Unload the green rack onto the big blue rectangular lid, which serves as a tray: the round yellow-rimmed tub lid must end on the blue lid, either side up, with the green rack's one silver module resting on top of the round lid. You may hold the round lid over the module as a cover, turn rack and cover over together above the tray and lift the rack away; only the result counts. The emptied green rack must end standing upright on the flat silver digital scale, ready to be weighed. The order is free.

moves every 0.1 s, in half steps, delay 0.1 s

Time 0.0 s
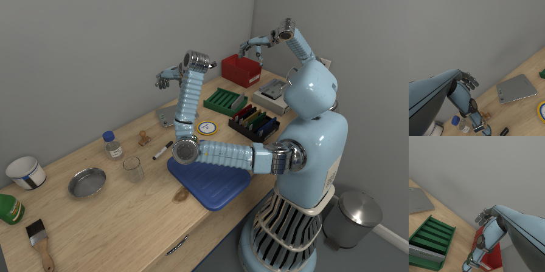C543 R558636541500600500431500572108t516523626i525655627m507655627r489656622l472656603e637643527 L467630459500600500569500428108t516477626i525345627m507345627r489344622l472344603e482646391

hold
R501492498 L501492498
R502476497e497484496 L502476497e504478497
R504460497e498468495 L504460497502500501500e508462493
R505450496502500501500e499458493 L504450497e509454491
R501452498e497458494 L501452498e509452496
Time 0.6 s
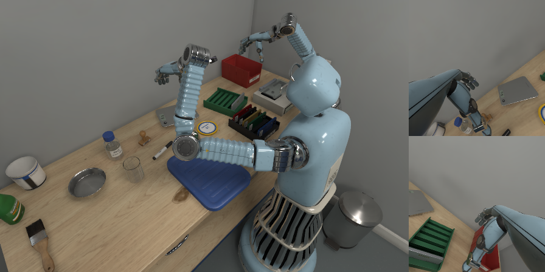C543 R558628541500600500431499572108t516523626i525655627m507655627r489656622l472656603e636636526 L468622458500600501569501428108t516477626i525345627m507345627r489344622l472344603e483638390

R496458503e494462494 L499458502e509456500
R496468503e497468494 L499468502e506464497
R499484502e500484496 L499484502498500499500e504478493
R500498500500500500500 L499498502e502494501
hold
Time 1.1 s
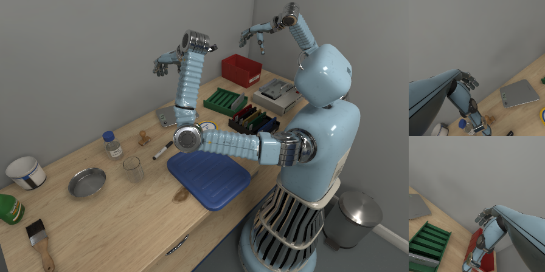C543 R558621541500600500431500572108t516523626i525655627m507655627r489656622l472656603e635630524 L468614459500600500569500428108t516477626i525345627m507345627r489344622l472344603e485630390

hold
hold
hold
Lt500501500i500499500
Lt500504499i500495497m500497498r500499499
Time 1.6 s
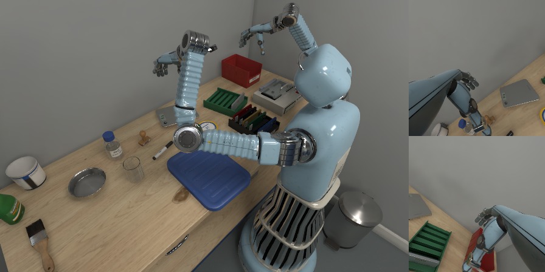C543 R558621541500600500431500572108t516523626i525655627m507655627r489656622l472656603e635630524 L467615459500600500569500428108t516477626i525345627m507345627r489344622l472344603e485630390

Lt500508497i500490493m500492495r500494497l500497497
Lt500511494i500487492m500488493r500489494l500493493
Lt500510493i500490493m500488492r500488492l500491490
Lm500492495r500490493l500492491
Lr500495496l500494494
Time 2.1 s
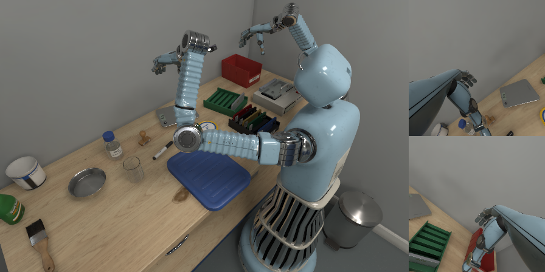C543 R558621541500600500431500572108t516523626i525655627m507655627r489656622l472656603e635630524 L467615459500600500569500428108t516490620i525331619m507332619r489333615l472338597e485630390

Ll499495495
Lt500499500i500501501m500501501r500501501l499499499
L502504501500504500500m500501500r500505504l500502503
L507514504500508500500t500498502i500502502m500502501e498508483
R500498500 L513528510501516498500t500499500i499500500m500501500e497510469
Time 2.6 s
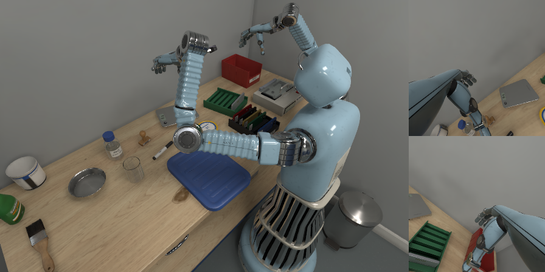C543 R558621541500600500431500572108t516523626i525655627m507655627r489656622l472656603e635630524 L468617460500600500567499426108t516489620i525331619m507331618r489333616l472336595e485631389

L518540512501524498500t500498501i500501501m500501501e497518457
L521552516501530498500t500499500i500503502m500503502e498522455
L523556520500534496500t500498501i500501501m500500501e499526461
L525560521500536496500t500497502i500502501m500501500e500536475
L528560520502536497500t500495502i500503501e501544487
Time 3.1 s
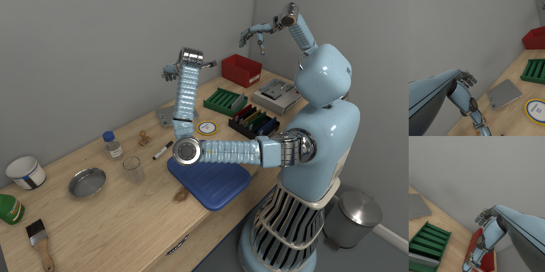C543 R557621541500600500431500572108t516523626i525655627m507655627r489656622l472656603e635630524 L474631464502600499543498410108t516486621i525333620m507332620r489334617l472337595e484638379

L528560520500536496500t500501499i500501500
L525560521500536496500t500501500i500501501m500501501
L526560524502536497500t500503499m500502502
L527560522500534496500
L526560519499534497500m500501501
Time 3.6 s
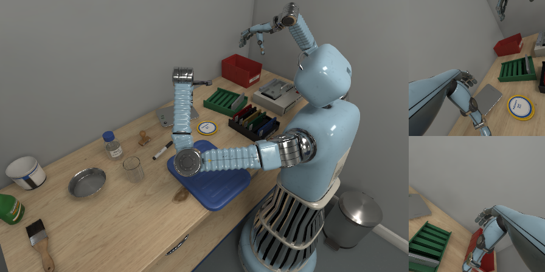C543 R558621541500600500431500572108t516523626i525655627m507655627r489656622l472656603e635630524 L481648471505600498509498400108t516487621i525335621m507335621r489334617l472337595e485651379

L525560521499536497500
L525560521500534496500
L525560521500534496500
L527558522501534498500
L527558522501534498500
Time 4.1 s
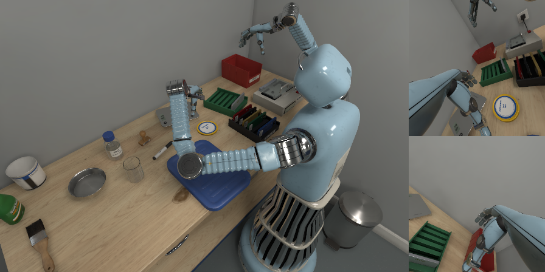C543 R557621541500600500431500572108t516523626i525655627m507655627r489656622l472656603e635630524 L489665477507600496475498403108t516487621i525335621m507335621r489334617l472337595e488661385

L525560521499534497500
L525560521499536497500
L527560522499536497500
L527558522499534497500
L526556519501532498500
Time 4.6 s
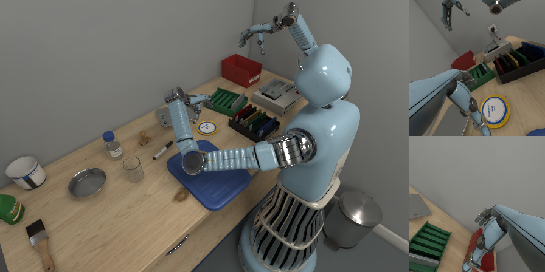C543 R558621541500600500431500572108t516523626i525655627m507655627r489656622l472656603e635630524 L496682483508599493443499418108t516487621i525335622m507335621r489334617l472337595e491668395

L522552517501530498500
L517540514501524498500
L513528510500516500500
L509514505500508500500
L502504501
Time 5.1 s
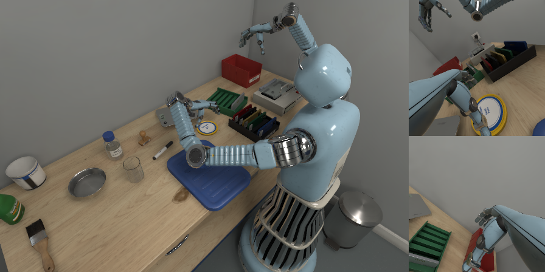C543 R558621542500600500431500572108t516523626i525655627m507655627r489656622l472656603e635630524 L500692486508599492428500431108t516487621i525335622m507335621r489334617l472337595e494670403

L500500500
hold
hold
L500508500
L500520500498500499500
L501536498
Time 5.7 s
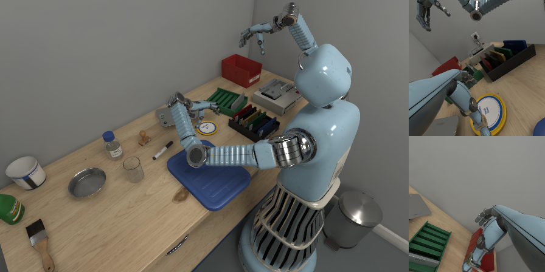C543 R558621541500600500431500572108t516523626i525655627m507655627r489656622l472656603e635630524 L500694486508599491428500431108t516487621i525335622m507335621r489334617l472337595e495671403

L503548499
L503546499
L500536500
L500522500
hold
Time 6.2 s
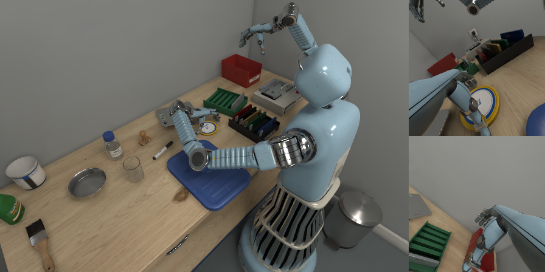C543 R557621541500600500431500572108t516523626i525655627m507655627r489656622l472656603e635630524 L500705486509599491428500431108t516487621i525335622m507335621r489334617l472337595e497676402

hold
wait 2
Lt500496503i500507504m500507504r500507504l500505505
Lt500489505i500512506m500512506r500512506l500508508
Lt500488505i500512505m500512505r500512505l500508508
Lt500490502i500506502m500511503r500505502
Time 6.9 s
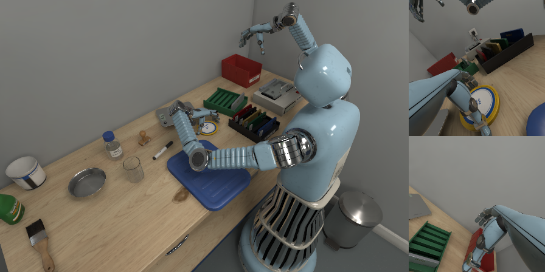C543 R558621541500600500431500572108t516523626i525655627m507655627r489656622l472656603e635630524 L501704486509599492428500431108t516480625i525344626m507341625r489343621l472342601e497676402

L499504497t500494501i500505501m500504502r500505500
Lt500503501i500501501r500506500l500502502
Lt500506498i500503502m500503502l500504502
Lt500504498i500504502m500505502r500501500
Lt499503498i500506502r500501501
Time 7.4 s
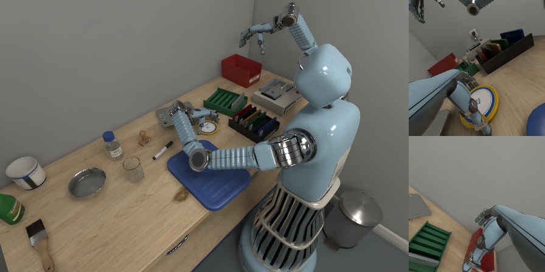C543 R558621541500600500431500572108t516523626i525655627m507655627r489656622l472656603e635630524 L501704486509599492428501431108t517478626i525349628m507345626r489351622l472349606e497676402

Lt500499500i500505501m500506502r500502501l500502500
Lt499500500i500507500m500507501r500502501l500503500
Lt500498501m500508501r500501500l500503500
Lt500497501
L499502497t500496501i499505501l500501500
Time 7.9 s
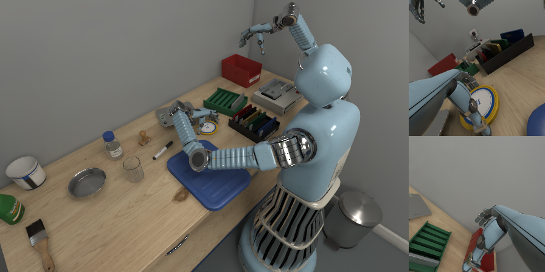C543 R558621541500600500431500572108t516523626i525655627m507655627r489656622l472656603e635630524 L501704486509599492428501431108t516477627i525351627m507348626r489351623l472353606e497676402

L499488497l500501500
L498468495i499506502r500501500
L499446481
L500440459
L499462428
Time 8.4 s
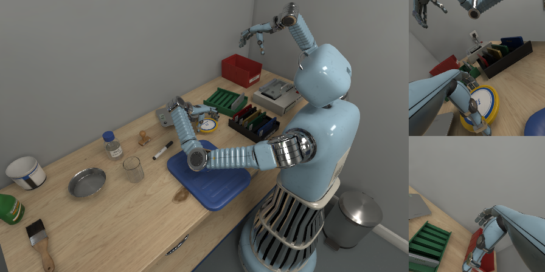C543 R558621542500600500431500572108t516523626i525655627m507655627r489656622l472656603e635630524 L500694482508599491428500431108t516477626i525351627m507349627r489351622l472354606e494673399

L498488405
L498500398498502499500
L499502396
L499502396
L499504396
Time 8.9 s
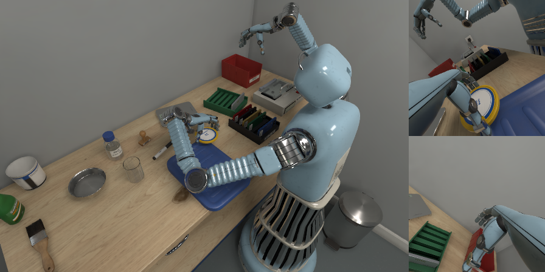C543 R558621541500600500431500572108t516523626i525655627m507655627r489656622l472656603e635630524 L500693454507599491428499431108t516477626i525351627m507349627r489351622l472354606e494676374

L500504394
L500504394
L499502396
L498502398
L498504405e530480418
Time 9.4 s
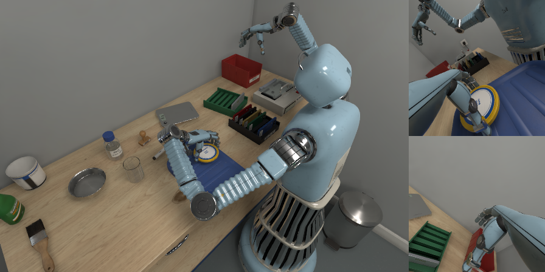C543 R558621541500600500431500572108t516523626i525655627m507655627r489656622l472656603e635630524 L499693425508599492428500431108t516477626i525351627m507349627r489351622l472354606e500676349

L498504417498500499500e526462421
L498502437e521470443
L499500461e512486470
L500500484e504494489
L500500496
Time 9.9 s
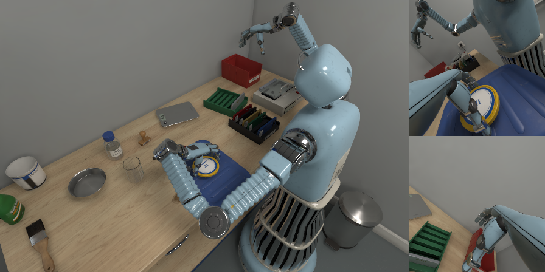C543 R557621541500600500431500572108t516523626i525655627m507655627r489656622l472656603e635630524 L499694411508599491428500431108t516477626i525351627m507349627r489351622l472354606e505670335

hold
hold
L500512500
L500522500
L501524498
L501522498
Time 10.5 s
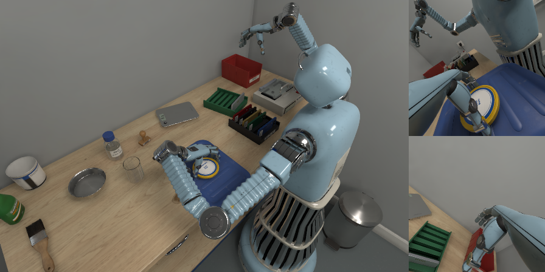C543 R558621541500600500431500572108t516523626i525655627m507655627r489656622l472656603e635630524 L499697411508599491428500431108t516477626i525351627m507349627r489351622l472354606e506672335

L500514500
hold
hold
Lt500498501m500503501
Lt500499500i500502500m500501500
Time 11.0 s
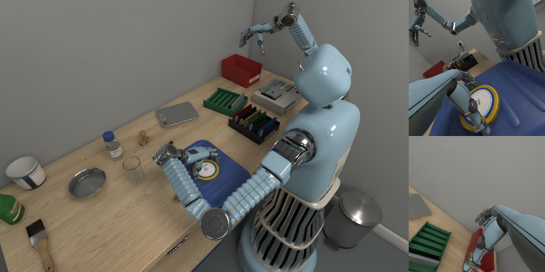C543 R558621541500600500431500572108t516523626i525655627m507655627r489656622l472656603e635630524 L499699411509599492428500431108t516478626i525351627m507349626r489352622l472354606e507673335

Lt500501500i500499500m500499500r500499500l500499500
Lt500503499i500496500m500497500r500496500l501500502
Lt500504498i500495500m500495500r500494500l499490496
Lt500511492i500483493m500485494r500483494l499483488
Lt500510493i500486493m499483493
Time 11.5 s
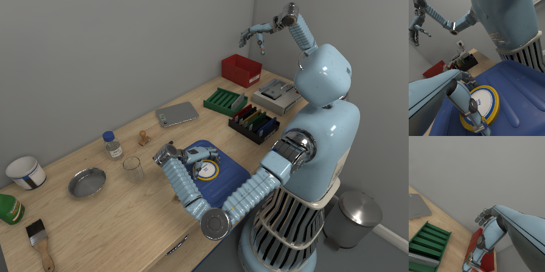C543 R557621541500600500431500572108t516523626i525655627m507655627r489656622l472656603e635630524 L499699411508599491428500431108t517477626i525343626m507342625r488344622l472344602e507673335

Lt499512494i500491495m499486494
Lt498518493m500498499r500497498
Lt498519493m500503501
Lt499513493
Lt500503497m500502501
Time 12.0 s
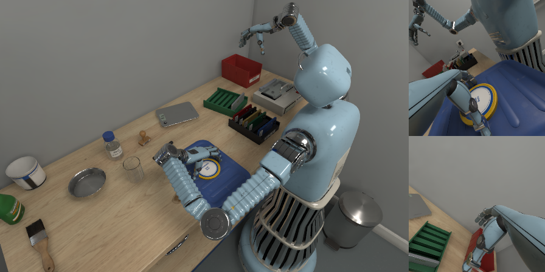C543 R558621541500600500431500572108t516523626i525655627m507655627r489656622l472656603e635630524 L499699411508599491428499431108t516488620i525334621m507334621r488333616l471336595e507673335

hold
Lt500501500
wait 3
Rr500490503l500498502
Rr499458502l502475514
Ri501500500r500424481l506432511
Rr502423454l509412477
Rr502452454l506434447
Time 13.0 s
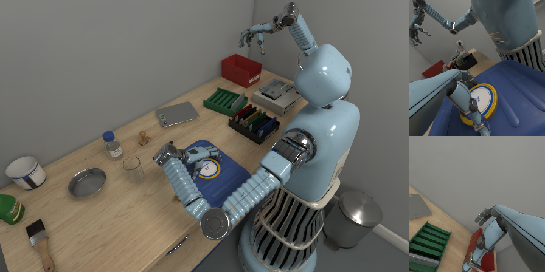C543 R557621541500600500431500572108t516523626i525655627m507655627r488595616l475608619e635630524 L499699411508599491428500431108t516488620i525334621m507334621r488333616l471336595e507673335

Rr502482468l502473455
Rr501496488l501496479
Rt500500499r501499494
Rl501500497
Rr500500498l501500497
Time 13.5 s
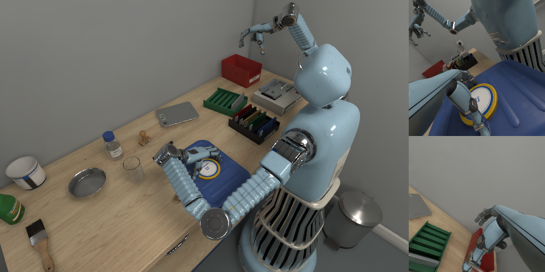C543 R557621541500600500431500572108t516524626i526655627m507655627r491563573l480560568e635630524 L499699411508599491428500431108t516488620i525334621m507334621r488333616l471336595e507673335

R497508496t500506501i500488500m500488500l500501496e507500499 L502490501
R494522490500498500500t500509502e517498498 L500474500
R487540482500494500500t500512501i500488500m500488500e531498497 L494454494500498500500
R478564474500492500500t500510500i500488500m500488500l501500499e529510498 L484434488502492501500
R471580466497490501500t500511500i500488500m500488500e516528500 L463428477503484502500
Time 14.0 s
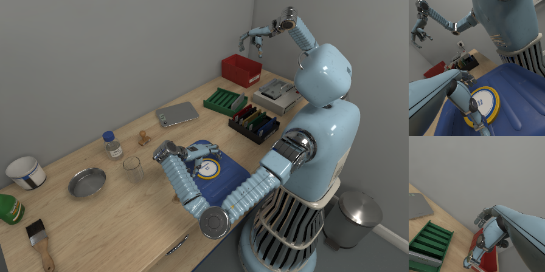C543 R555628538500600501429500570091t516534628i526642627m506642627r491563571l479561563e640631524 L498692410508599491429500430108t516488620i525334621m507334621r488333616l471336595e505668334

R469586462497490501500t500507500i500488500m500488500 L438438463506474501500
R467592461500490500500i500488500m500488500 L422448454506468501500
R465592460500488500500t500505498i500488500m500488500 L418452450506466501500
R467592461499488502500t500507500i500488500m500488500 L418454450505466503500
R467592461499488502500t500512500i500490500m500489500e486564497 L418456450505464503500
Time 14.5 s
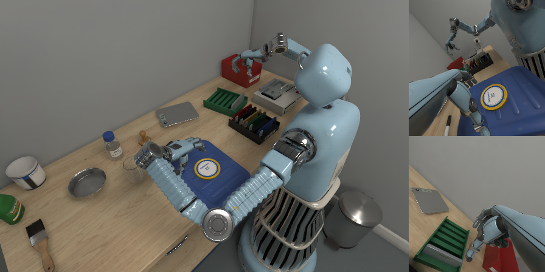C543 R547650529500600500423500563065t516543628i526624627m506624627r491563571l479561563e640641524 L481677401508600499448504415108t516488620i525334621m507334621r488333616l471336595e506662330

R469588462500490500500t500512500i500495500m500495500e482564495 L417454451505464503500
R469582465500490500500t500512499i500497500m500497500e483556493 L417454451504466505500
R475568470500492500500t500512499 L418454450504466505500
R486548481498494499500t500501500i500497500m500497500 L418456450505464503500
R492526489t500506500i499493499m500493499r499500497l501500497 L419456452505466503500
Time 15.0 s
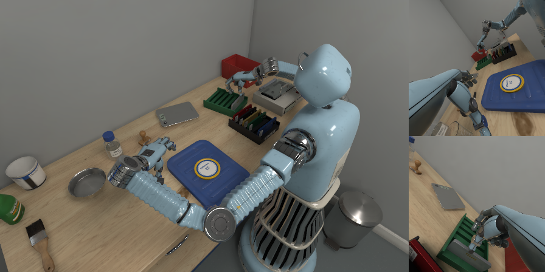C543 R538675518500600500417500555036t516561627i526614627m506614627r491563571l479561563e636658523 L456662386504600509482510402108t516488620i525334621m507334621r488333616l471336595e505653328

Rt500503500i500498500m500499500r499500500l501500499 L426458456504468505500e491458504
Rt500510499i499497499m500497499r500500498l501500497 L440466464504474505500e494464503
Rt500501499i500504500m500504500r500500502l501500501 L457478474503482504500e498476503
R500500500 L475490484499488502500
R500500500 L488496493
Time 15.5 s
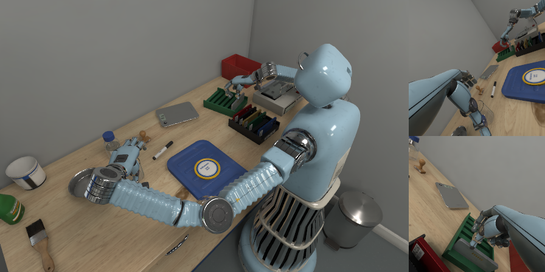C543 R537677518500600500416501555028t516566627i525611627m506612627r491563570l480561562e636658522 L440653377500599514505514401108t516488620i525334621m507334621r488333616l471336595e503644330

Rt500499500 L498498499499498502500
hold
hold
hold
R501514503
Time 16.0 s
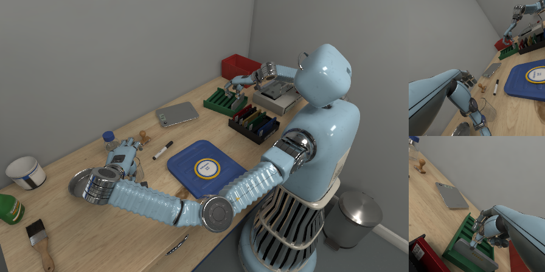C543 R537677518500600500416501555032t516565627i525613627m506614627r491563571l480561562e636658522 L439653376499599514506514401108t516488620i525334621m507334621r488333616l471336595e503644330

R501530503502500501500
R503544504 L500500500
R502550501
R502544501
R502532501
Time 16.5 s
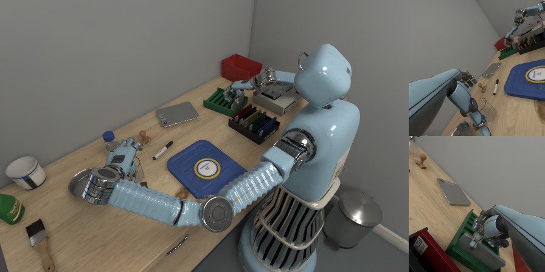C543 R537687518500600500416500555032t516565627i525613627m506614627r491563571l480561562e639665520 L439653376499599514506514401108t516488620i525334621m507334621r488333616l471336595e503644330

R503518499
R500504500
hold
hold
Rt500504501i500495501m500495501
Rt500505501
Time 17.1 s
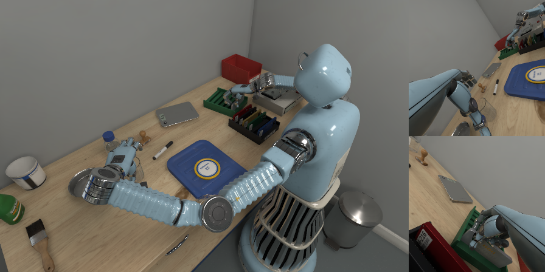C543 R537691518500600500416500555032t516565627i525613627m506614627r491563571l480561562e639666520 L439653376499599514506514401108t516488620i525334621m507334621r488333616l471336595e503644330

Rt500504501
Rt500506499i500495500m500495500
Ri500495500m500495500
Ri500495500m500495500
Ri500495500m500495500
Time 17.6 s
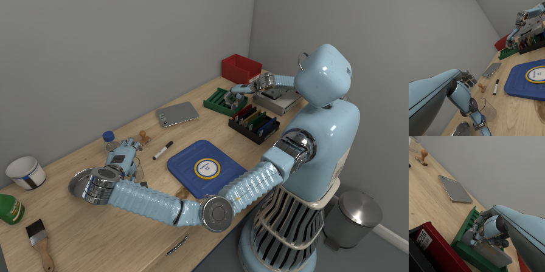C543 R537691518500600500416500555015t516574627i525605628m506605628r491563571l480561562e639666520 L439653376499599514506514401108t516488620i525334621m507334621r488333616l471336595e503644330

Ri500495500m500495500
Ri500495500m500495500
Rt500506500i500495500m500495500
Ri500495500m500495500
Rt500501500i500500499m500500499
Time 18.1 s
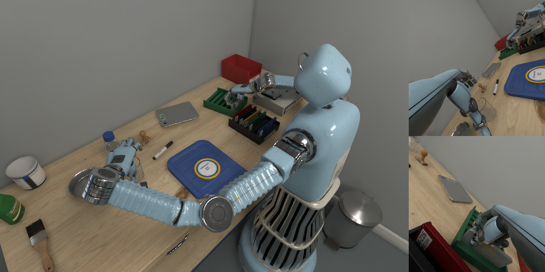C543 R537691518500600500416500555006t516576627i525598628m506598628r491563571l480561562e639666520 L439653376499599514506514401108t516488620i525334621m507334621r488333616l471336595e503644330

Rt500507497i499496498m500496498r500500498l501500499
Rt501515493i498491496m500492496r500499496l501500496
Rt502521490i497487496m499488495
Rt502519491m499488495r500500496l501500496
Rm499487495r500500496l501500497
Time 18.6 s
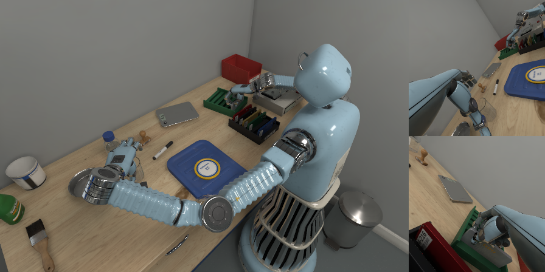C543 R537691518500600500416500555003t516579626i525598627m506598627r491562568l480561559e639666520 L439653376499599514506514401108t516488620i525334621m507334621r488333616l471336595e503644330

Ri498487496l500500497
Rr499500496l500500497
R501496498
R501484498r499500496l501500497
R500466500l501501497
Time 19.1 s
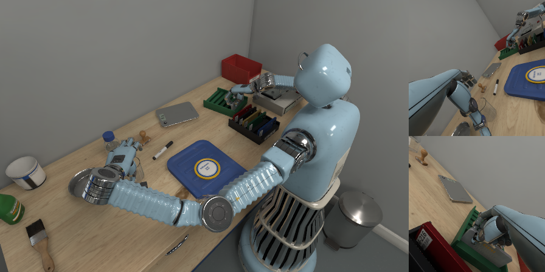C543 R537690518500600500416500555003t516578626i525597627m507598627r491562563l479561555e639665520 L439653376499599514506514401108t516488620i525334621m507334621r488333616l471336595e503644330

R502444501
R500430496500498500500r500501498l500501497
R492426473502490497500
R486430447502482492500r500502498
R481440423501476489500
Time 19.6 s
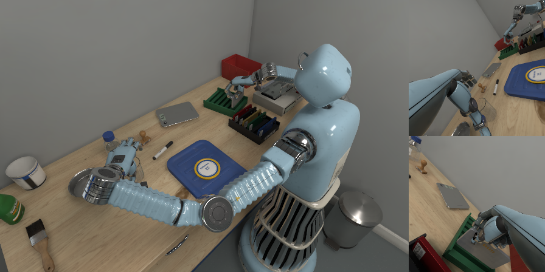C543 R536674514501600501414501550002t516578626i525597627m507598627r491562559l478563551e631656523 L439653376499599514506514401108t516488620i525334621m507334621r488333616l471336595e503644330

R476452411502472488500
R475462406504468489500t503518492r499502499
R474470403504468489500
R476478400502468488500
R476486400502468488500
